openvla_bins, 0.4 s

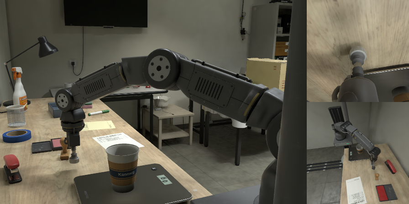R -258 183 945, -1 98 20, 92 -7 37, 0. Camera 414, 0 -98 -20

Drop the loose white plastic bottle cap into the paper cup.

161 78 89 128 128 128 0
